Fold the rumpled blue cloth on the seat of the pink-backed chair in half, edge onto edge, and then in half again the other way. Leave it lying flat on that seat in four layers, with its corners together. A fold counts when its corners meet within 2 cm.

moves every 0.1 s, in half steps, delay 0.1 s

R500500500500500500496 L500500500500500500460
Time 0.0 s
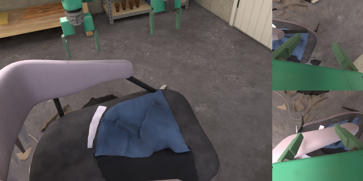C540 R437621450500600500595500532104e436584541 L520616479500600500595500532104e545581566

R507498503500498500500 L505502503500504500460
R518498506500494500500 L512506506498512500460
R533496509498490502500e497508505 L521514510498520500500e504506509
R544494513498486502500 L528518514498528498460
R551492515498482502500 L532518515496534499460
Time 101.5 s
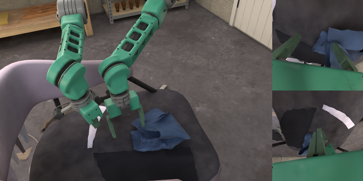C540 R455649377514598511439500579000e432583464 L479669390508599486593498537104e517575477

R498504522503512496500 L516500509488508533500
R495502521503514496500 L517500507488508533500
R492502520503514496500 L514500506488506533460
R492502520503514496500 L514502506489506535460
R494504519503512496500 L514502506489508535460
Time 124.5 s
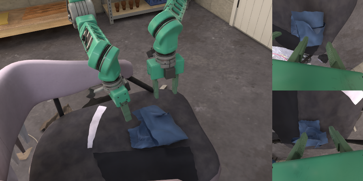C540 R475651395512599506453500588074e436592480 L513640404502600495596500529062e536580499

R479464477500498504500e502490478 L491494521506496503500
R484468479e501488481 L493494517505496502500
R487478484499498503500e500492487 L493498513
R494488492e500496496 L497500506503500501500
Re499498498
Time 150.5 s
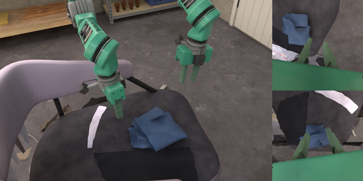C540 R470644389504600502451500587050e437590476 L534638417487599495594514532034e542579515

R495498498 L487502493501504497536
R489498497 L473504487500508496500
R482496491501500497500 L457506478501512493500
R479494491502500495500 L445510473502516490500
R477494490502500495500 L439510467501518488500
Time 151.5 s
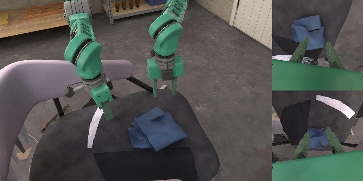C540 R462642385509599504450501587050e434589474 L511643405500600498600500508058e536578499

R480496492 L449540477498516501500
R483496493500498500500 L457548478498514501500
R485496492 L471558484
R486496496 L483564493498504501500
R493498499 L493558499
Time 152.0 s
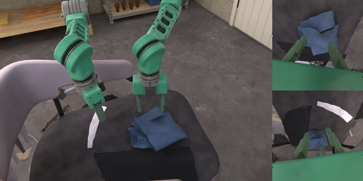C540 R457641383509599505449500586050e433588472 L500656400500600498600500497070e531579490

L498546501
L500540500
L498536496
L495534498
L493532499
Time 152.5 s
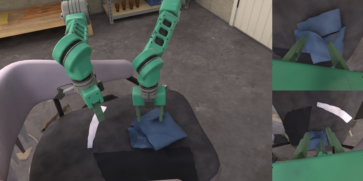C540 R456641383509599505449500586050e432588472 L499668399500600497600500496070e530581488

L495530498
L495528498
L494524497
L495524498
L496522500
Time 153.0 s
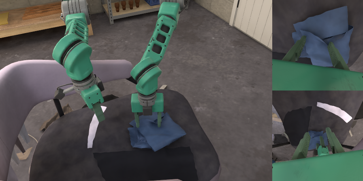C540 R456640383509599505449500586050e432588472 L497676399500600497600500496070e528582484

L496520502
L497522504
L500522504
L502522508
L501522511
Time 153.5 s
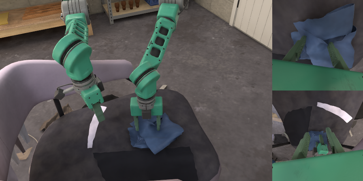C540 R456640383509599505449500586050e432588472 L497678397501600496600499496069e527582483

hold
L502518512
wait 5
L502516512
L502502512
L502486512
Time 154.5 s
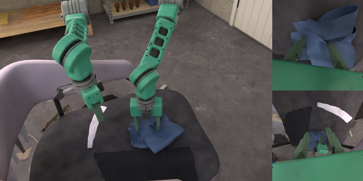C540 R456640383509599505449500586050e432588472 L497678398501600496600499496070e527582483

L500470509
L500454504
L500442500
L504436500
L510432502
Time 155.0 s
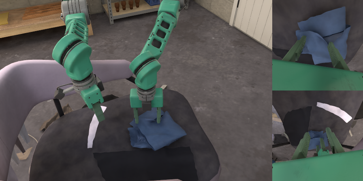C540 R456640383509599505449500586050e432588472 L497668399500600496600500496070e529581487

L517428507
L528426510
L536428513e516496526
L541438512e518500525
L543448513
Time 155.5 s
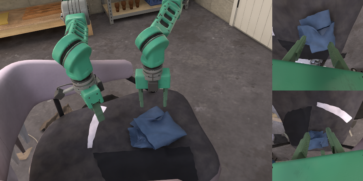C540 R456641383509599505449500586050e432588472 L504648401500600496600500496070e533579493

L539462513
L531476511
L522488507
L513494502
hold
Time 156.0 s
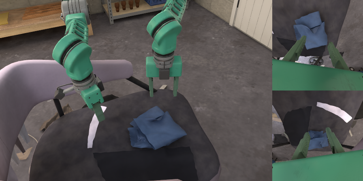C540 R456641383509599505449500586050e432588472 L512640404500600497600500496070e536579497

L503500501
hold
hold
L507506492498498501460
L518510483497496499460
L530516475499496498460
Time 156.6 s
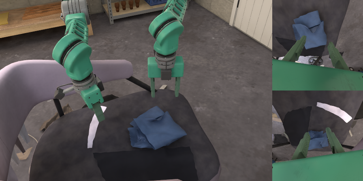C540 R456641383509599505449500586050e432588472 L514641403500600496600500497070e536579498

L537522467498494501500
L541524462498492501500
L538526462497492499460
L532528463497494499460
L530532462497494499460
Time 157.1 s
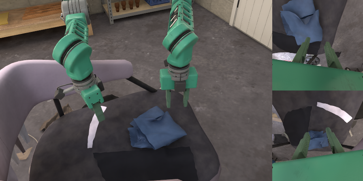C540 R456640383509599505449500586050e432588472 L524648393500600495600500504037e537579489

L526534459497494499463
L522538461498494501500
L519544467500496500500
L514548475499496498500
L508554485
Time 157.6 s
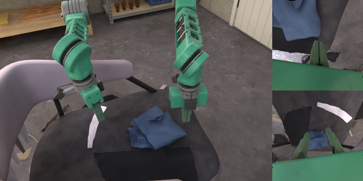C540 R456640383509599505449500586050e432588472 L530658384501600495600500508000e538578481

L505558493
L501556497
L499552498
L497552499
L496548500
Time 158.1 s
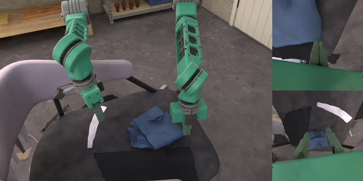C540 R456641383509599505449500586050e432588472 L530674382501600495600499509000e538579475

L497542499
L497536499
L500530500
L498524501
L499520507
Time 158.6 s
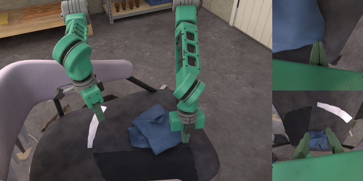C540 R456640383509599505449500586050e432588472 L530681381501600494600500509000e537579471

L499518512
hold
R498500501
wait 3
L499516512
L499500512
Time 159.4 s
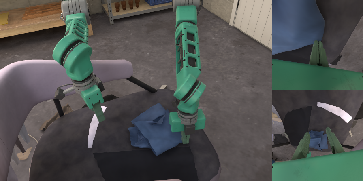C540 R456641383509599505449500586050e432588472 L530682381501600494600500509000e537579470

L499480512
L500460509
L503446505
L500452513
L494468528
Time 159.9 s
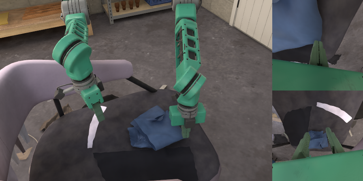C540 R456641383509599505449500586050e432588472 L530674383501600494600500509000e538580475

L489494540
L488516538
L492536523
L496544505
L498544496
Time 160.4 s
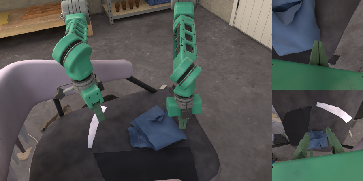C540 R456641383509599505449500586050e432588472 L528674391501600494600499509000e538583484

L498536496
L498532501
L499526503
L499516503
L500516504
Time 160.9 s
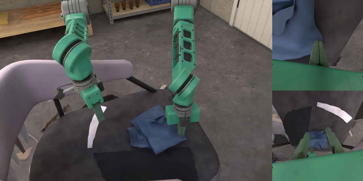C540 R456640383509599505449500586050e432588472 L528682390501600494600500509000e537583480

hold
hold
hold
hold
hold
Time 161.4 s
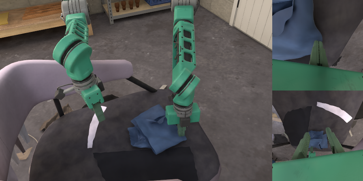C540 R456641383509599505449500586050e432588472 L528682389501600494600500509000e537583480

L501512506
L501496506
L501476506
L502454504
L503444501
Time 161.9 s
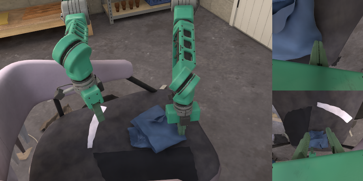C540 R456641383509599505449500586050e432588472 L528680390501600494600500509000e537583482

L503464501
L502488499
hold
hold
L499472503501502502540
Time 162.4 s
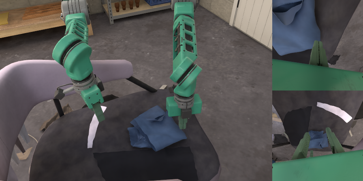C540 R456640383509599505449500586050e432588472 L528672390501600494600499509000e538582484

L498444505501502502540
L491428509501500502540
L482428517503498501540
L467428527503492501540
L456432537504486500540
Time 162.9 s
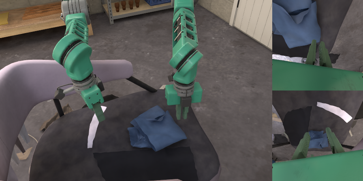C540 R456641383509599505449500586050e432588472 L526659392500600495600501509016e538580488

L454442545506480499540
L456452546507478501536
L462462543505478502500
L469470539505480502500
L478480527505488502500
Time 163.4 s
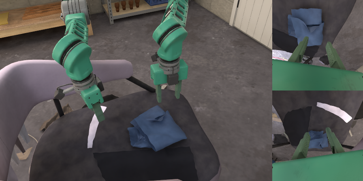C540 R456641383509599505449500586050e432588472 L515644403500600498597500526061e536577496

L486488516503494501500
hold
L499498503500498500500
hold
hold
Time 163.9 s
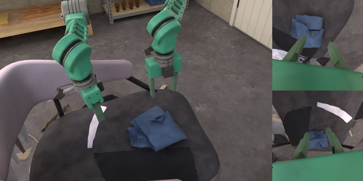C540 R456641383509599505449500586050e432588472 L512641407500600500595500532070e536576499

hold
hold
hold
hold
hold
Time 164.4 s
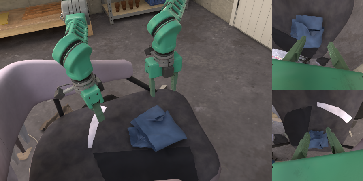C540 R456641383509599505449500586050e432588472 L512640407500600500595500532070e536576499

hold
hold
hold
hold
hold
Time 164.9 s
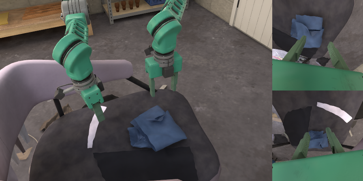C540 R456641383509599505449500586050e432588472 L512641407500600500595500532070e536576499

done
